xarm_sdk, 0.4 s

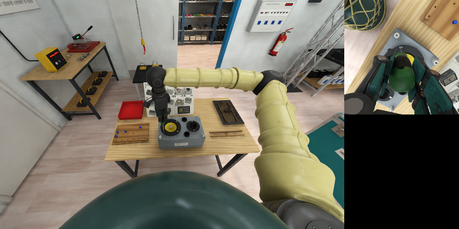R 550 14 312, 0 -1 -100, 96 27 0, 30. Base. Head -5 48. Camera 128 -7 786, 67 -6 -74, -9 -100 0
arm.set_servo_cartesian([549.9, 13.7, 312.2, -179.8, 0.6, 106.0])
arm.set_gripper_position(230)
base.move(0.0, 0.0, 0.0)
head.move(-5.0, 48.0)

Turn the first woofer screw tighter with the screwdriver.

arm.set_servo_cartesian([551.8, 13.0, 311.0, -179.7, 0.2, 86.9])
arm.set_gripper_position(0)
head.move(-4.9, 48.0)
